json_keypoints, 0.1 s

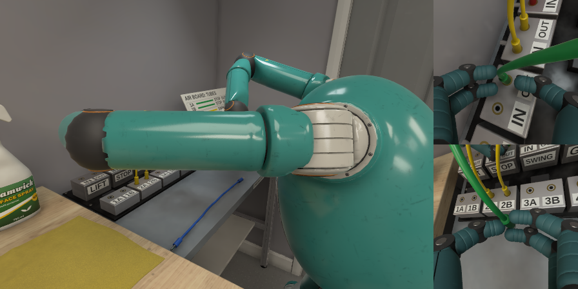R 461 72 973, 72 26 -64, 7 -95 -30, 1, tips 0 -9 129, 12 12 131, -12 6 130. L 680 99 937, 37 -62 -70, -93 -25 -27, 18, tips 0 18 130, 12 -18 131, -12 -16 131. Base. Camera 27 624 1262, 44 -84 -33, -88 -47 3
{"right": {"points": [373.8, 41.4, 1049.6, 459.8, 82.5, 975.9, 461.3, 62.5, 969.5], "thumb": [0.0, -9.4, 129.4], "index": [11.5, 11.6, 131.3], "middle": [-11.5, 5.7, 129.7]}, "left": {"points": [635.9, 173.0, 1020.9, 662.2, 94.3, 932.1, 697.6, 103.8, 942.3], "thumb": [0.0, 18.2, 129.7], "index": [11.5, -17.7, 131.4], "middle": [-11.5, -16.3, 130.8]}, "base": [0.0, 0.0, 0.000]}

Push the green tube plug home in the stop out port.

{"right": {"points": [374.4, 43.6, 1048.6, 460.4, 84.2, 974.7, 461.8, 65.1, 968.7], "thumb": [0.0, 1.6, 121.3], "index": [11.5, -7.4, 116.3], "middle": [-11.5, 10.7, 133.6]}, "left": {"points": [623.3, 195.0, 1035.9, 650.1, 116.4, 947.3, 684.3, 125.5, 957.2], "thumb": [0.0, 17.6, 129.7], "index": [11.5, -15.7, 130.4], "middle": [-11.5, -15.8, 130.9]}, "base": [0.0, -0.1, 0.000]}
